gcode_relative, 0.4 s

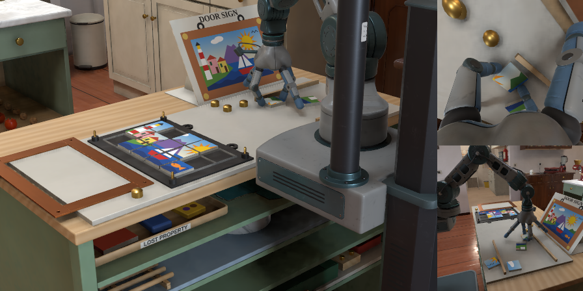R 575 -261 829, 0 0 -100, -9 -100 0, 53, tips 0 -35 157, 122 0 140, 0 37 157, -122 0 140. Base. Camera -838 1086 1493, 72 -58 -38, -64 -77 -2

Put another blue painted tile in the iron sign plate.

G91 G1 X1.0 Y0.0 Z1.9 A0.0 B0.0 C0.0 S35.3
M100 (thumb) 0.0 0.4 -0.7
M100 (index) -8.3 0.0 6.1
M100 (middle) 0.0 -0.7 -0.5
M100 (ring) 8.3 0.0 6.1
